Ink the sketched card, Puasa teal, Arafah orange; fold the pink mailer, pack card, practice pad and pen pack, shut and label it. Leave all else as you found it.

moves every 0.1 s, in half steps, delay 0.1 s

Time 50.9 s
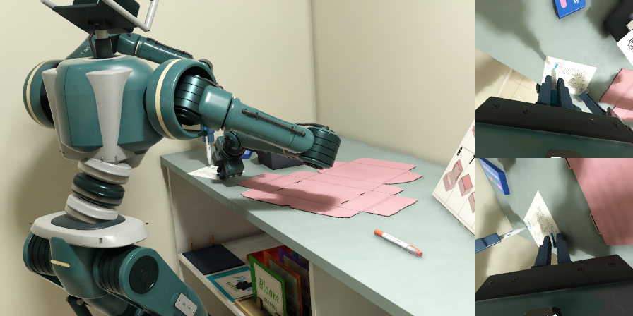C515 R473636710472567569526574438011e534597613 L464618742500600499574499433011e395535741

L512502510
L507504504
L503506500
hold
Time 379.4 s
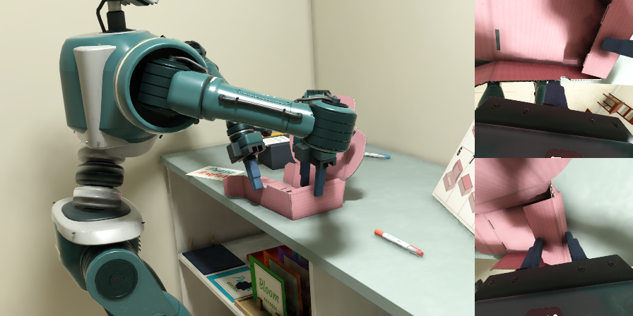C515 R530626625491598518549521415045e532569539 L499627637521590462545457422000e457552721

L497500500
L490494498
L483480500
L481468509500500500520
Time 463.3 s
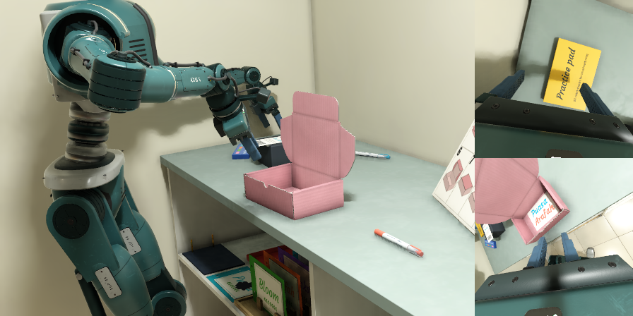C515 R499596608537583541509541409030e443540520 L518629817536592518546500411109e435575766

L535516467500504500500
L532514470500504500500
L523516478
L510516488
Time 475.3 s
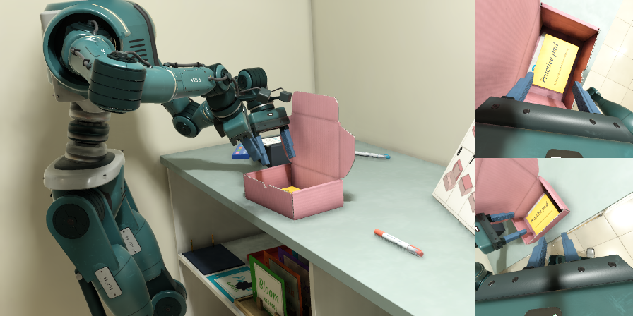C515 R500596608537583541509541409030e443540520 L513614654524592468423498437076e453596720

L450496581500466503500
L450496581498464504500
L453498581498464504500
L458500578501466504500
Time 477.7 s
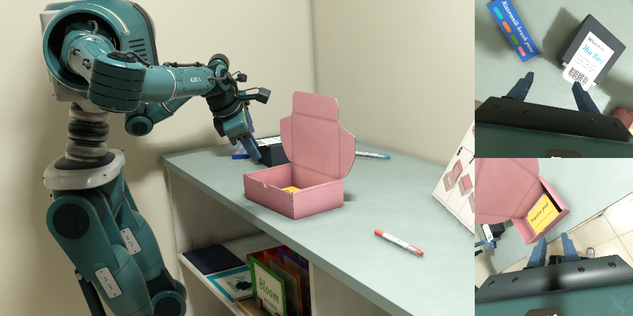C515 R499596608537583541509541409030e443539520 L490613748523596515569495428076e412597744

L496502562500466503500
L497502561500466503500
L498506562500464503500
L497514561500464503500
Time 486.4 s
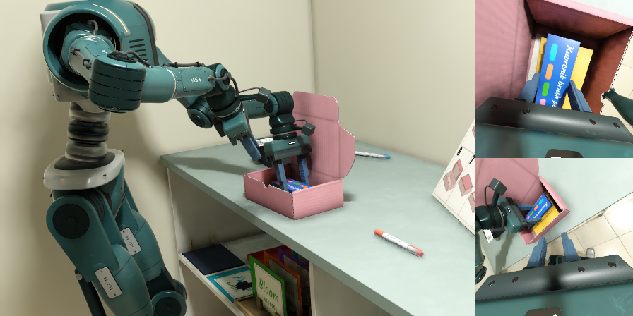C515 R499596608537583541509541409030e443540520 L523632645512597479414500450053e465589712

L500508500
L500504500
hold
hold
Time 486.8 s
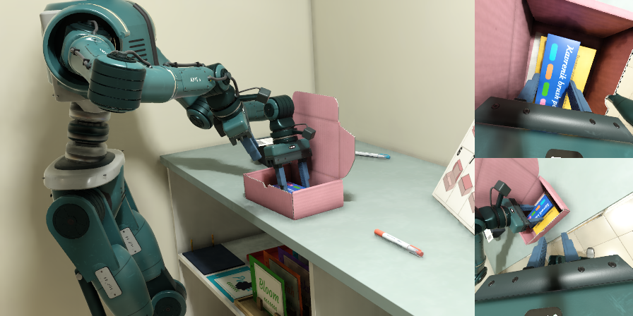C515 R499596608537583541509541409030e443540520 L523634645512597480414500450053e465589712

L500502500500500500514
L500502500500500500512
hold
hold
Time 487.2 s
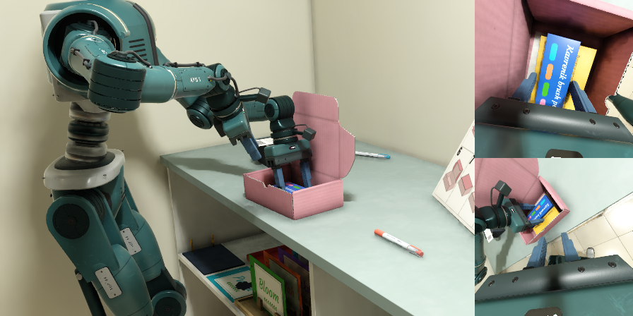C515 R499596608537583541509541409030e443540520 L523634645512597480414500450065e465589712

L500496500
L500490500
L499484501
L497476500
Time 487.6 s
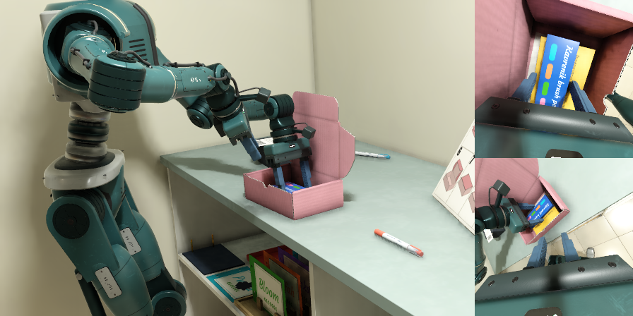C515 R499596608537583541509541409030e443540520 L523632645512597480414500450065e465588712

L497464497
L493450496
L489440500500500500464
L486436508
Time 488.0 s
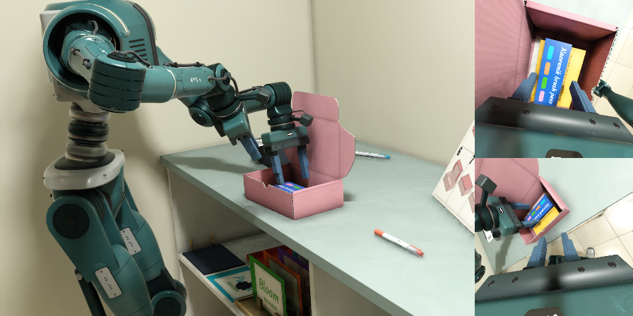C515 R499596608537583541509541409030e443540520 L521622644512597479414500450065e467587712

L475444526
L462458550
L455468565
L453474572
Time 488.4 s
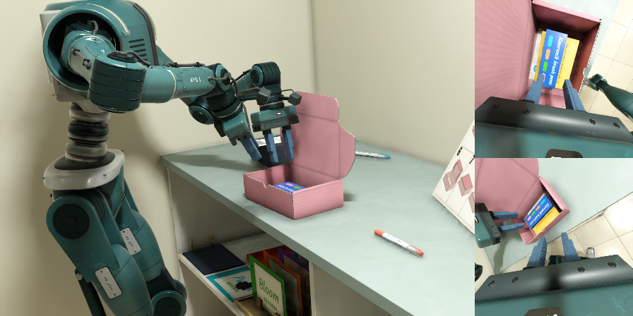C515 R499596608537583541509541409030e443540520 L514611654512597479414500450029e465587722

L452474574e477488583
L450474572e485468597
L456476564e482470583
L465484550e482478559
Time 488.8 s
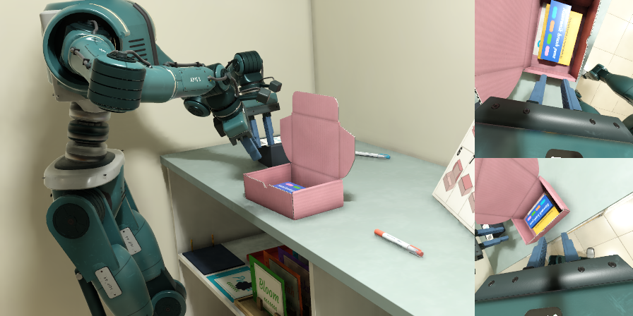C515 R499596608537583541509541409030e443539520 L503606669512597479414500450029e460583740

L477492531e488484539
Le497490517
L500500503
hold
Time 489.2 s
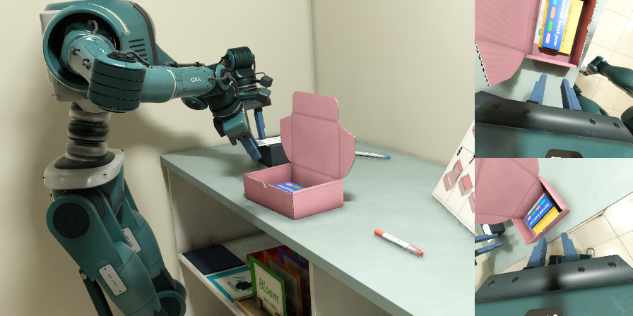C515 R499596608537583541509541409030e443539520 L500605673512597480414500450029e458581745

hold
hold
B500496504
B500491509
B500486514
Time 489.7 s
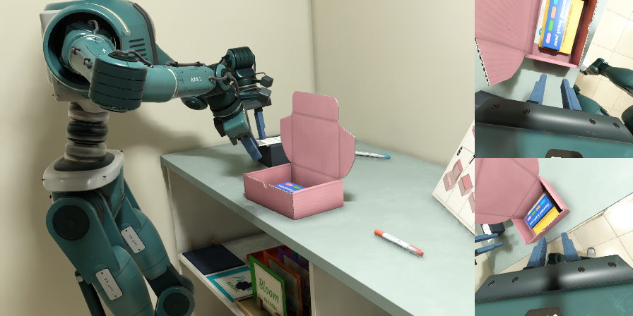C515 R500596608536583542511541409030e445539518 L500605673512597480414500449029e457581744

B499482518
B499479522
B500475526
B500471530
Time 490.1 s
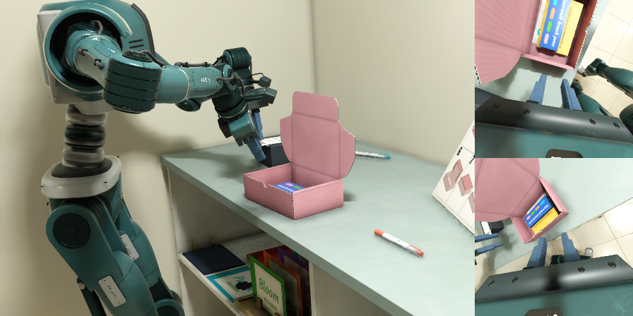C515 R502596605533583544517541410030e453539512 L498605670513597480418500443029e451581738

B500468532
B500467534
B500465536
L500500500 B500464538
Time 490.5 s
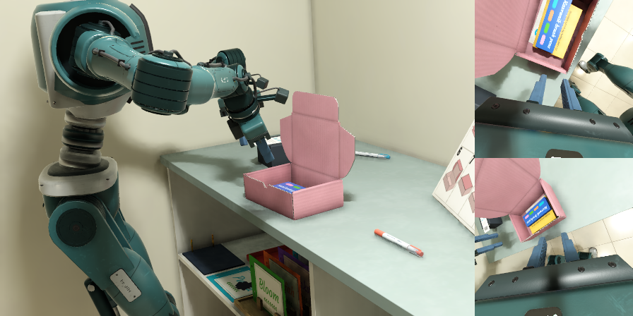C515 R507596601529583547526541412030e468539504 L496605665515597482424500435029e441581728

B500463539
B500463538
B500464537
B500465536
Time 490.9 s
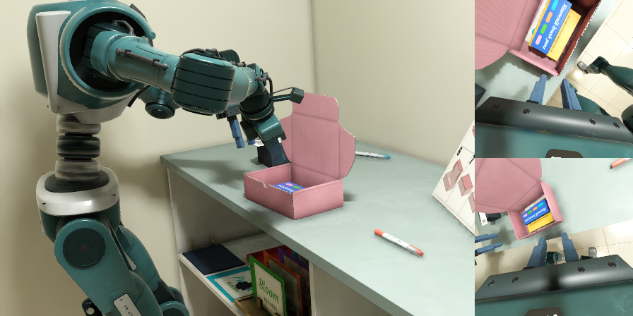C515 R512596597523583550536541416030e485539496 L494605660517597484432500426029e432581716

B500466535
B500469533
B500472529
B500475526
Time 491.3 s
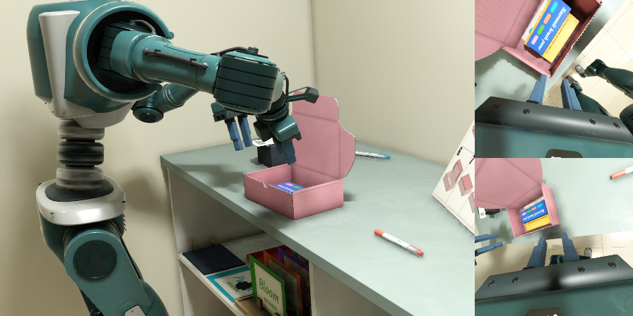C515 R517596594518583552544541420030e500539491 L492605655519597486440500420029e425581704

B499479522
B499482518
B500487513
B500491509
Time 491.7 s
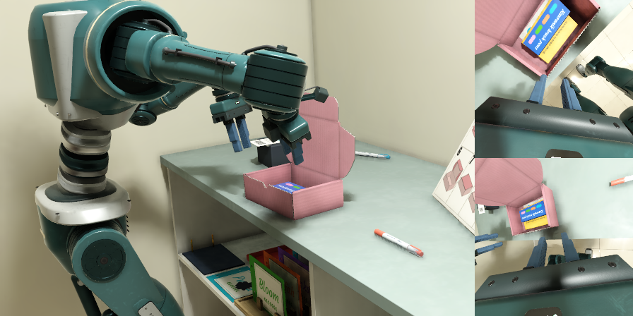C515 R520596593515583553549541423030e509539489 L492604652520597487445500417029e422581698

B500496505
hold
hold
hold
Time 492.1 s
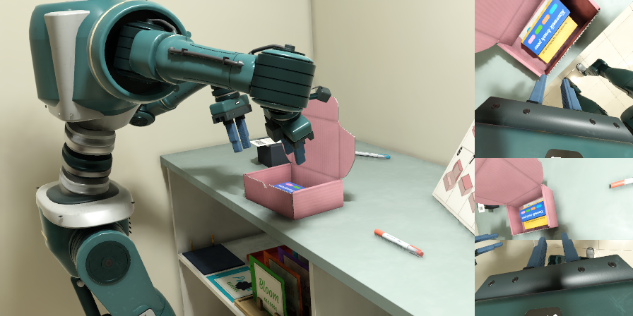C515 R520596593514583554549541423030e510539489 L492605652520597487446500416029e422581697

hold
R510492507501498504497 L507496513496504496496
R521486519503496509496 L513492529490508493500
R535480531502494514500 L519488546485514490500
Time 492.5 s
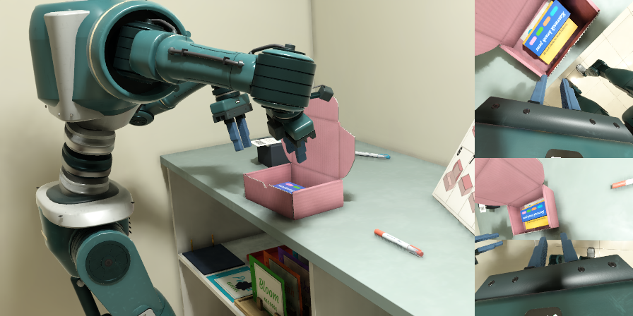C515 R522594595511583554549543424026e511539490 L493604655522596483443499418025e419580698

R543476536504492518497 L524484554482518487500
R549472539505492520500 L527480557479518484500
R550470541505492520497 L527480557479518484500
R547470541505492520500 L527480560479518484500
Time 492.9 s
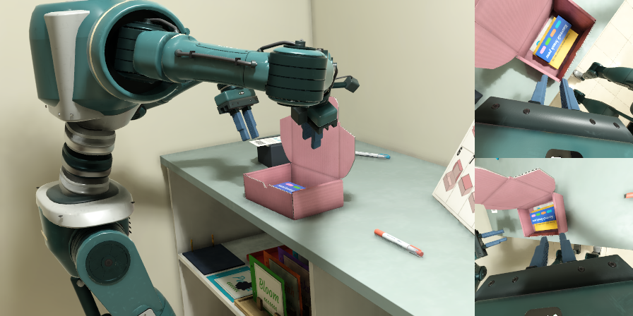C515 R533588603495582557546553429020e517539499 L499600667529589465432494427025e413576703

R547470541507492519497 L527480560479518484500
R548468542507492519500 L527480560481518483500
R549470539505494520497 L525480559482518484500
R547474544505494517500 L525480559481518485500
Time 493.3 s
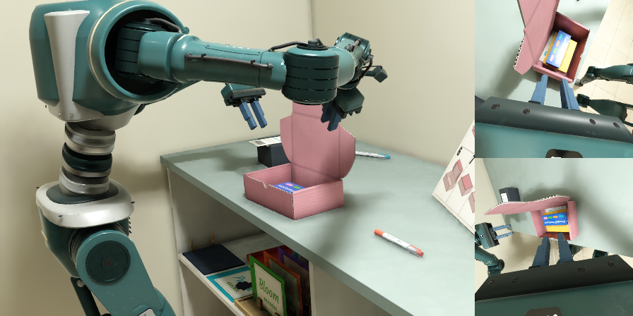C515 R543582612479577560542563434014e523541510 L504595680533579448422492439025e413574705

R546478548504494513497e524496568 L526480556481518485500
R541480552503496511500 L534490545483516485500
R538482555503496511497 L543500531488512490503
R535488555501496510500 L544514508493506496500
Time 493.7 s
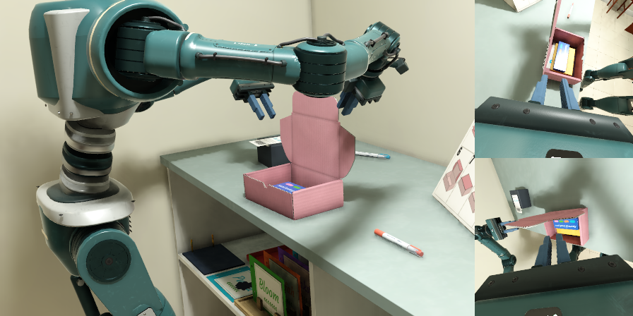C515 R553577624469573561538568437006e528541527 L512592690533568434414493450025e423571703

R533490555503498509497 L537522490
R516494551 L526526481501500499495
R499500545501500501500 L518524475
R486504538 L513524473
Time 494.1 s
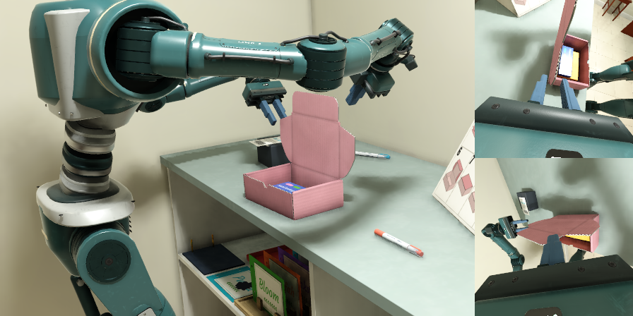C515 R556576635465571561536571439000e529541542 L518598687533567433413493451023e428572700

R482506531 L513524476
R482506522 L510520482
R487504515 L507514485
R494502508 L503508492
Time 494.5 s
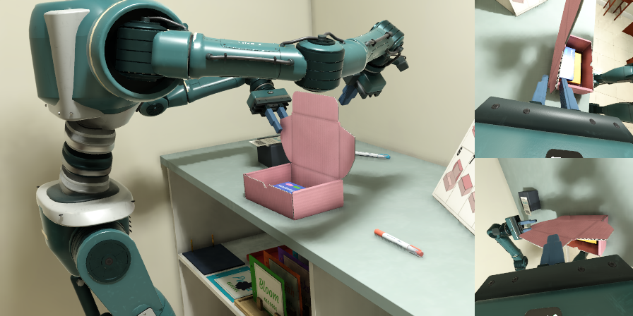C515 R553577640465571561535571439000e529541544 L521602682533567433413493450023e430574698

hold
hold
hold
R494500506 L500500500500498500476
R488498514
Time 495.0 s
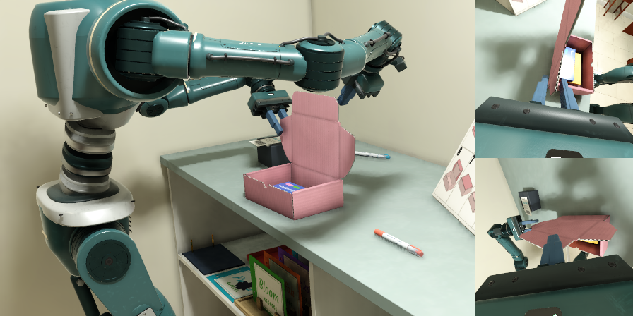C515 R552577641465571562535571439000e529542545 L521602682533567434414493450023e429575698

R482498522e502492514
R480498528
R478498529
R477498531
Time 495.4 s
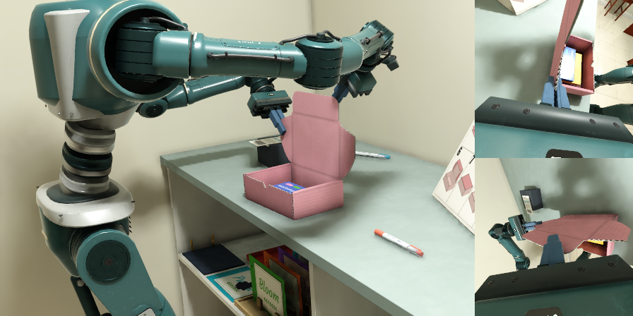C515 R548577647465571562535571439000e529541548 L521602682533567434414493450002e429575698

R477496533
R479496531
R482498525
R487498515
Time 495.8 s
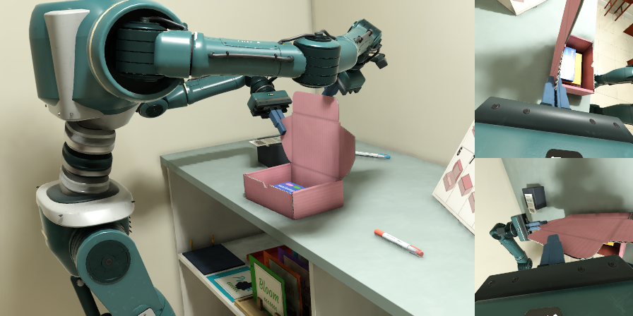C515 R543576653465571561536571439000e528541552 L521602682533567434414493450002e429575698

R493498507
R497500503
hold
hold
R493500496
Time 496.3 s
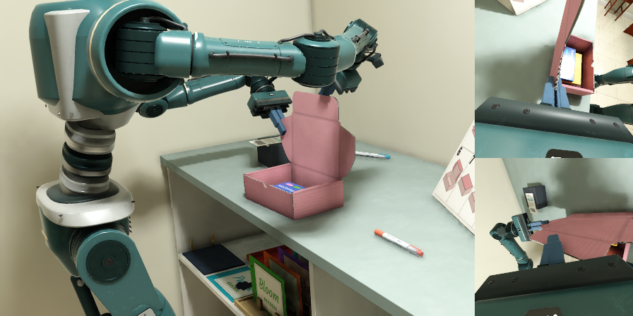C515 R542576654465571561536571439000e528541553 L521602682533567434414493450002e429575698

R486500491
R483500488
R482500490
R483500491
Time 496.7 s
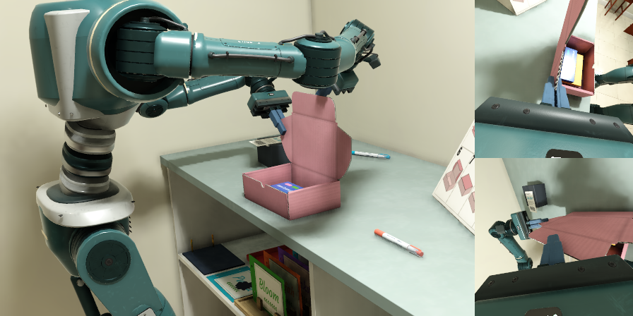C515 R540576653465571562536571439000e529541549 L521602682533567434414494450002e429575698

R482502490e503496483 L501500501499500501500
R480504488
R479506487
R480510488
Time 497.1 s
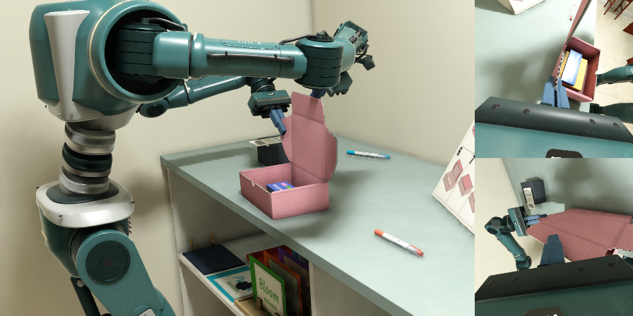C515 R536576650465571562535571439000e529541545 L521602682532568434413493451002e430575698

R482512490
R489510494 L501500501
hold
hold
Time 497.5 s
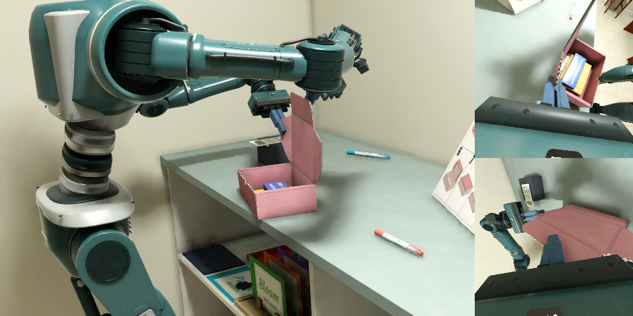C515 R533578648465571562535571439000e529542542 L521602682532568434413493451002e430575698

hold
R507498490502494496500
R518494478506488489500
R529486464510484482500
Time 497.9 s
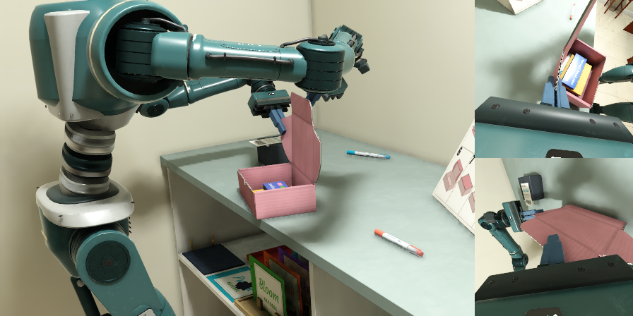C515 R534577646465571562541571442000e529542541 L521602682532568434413493451002e430575698

R535482456510482476500
R536484454512480475500
R535488456512478475500e499492467
R526494458510478476500
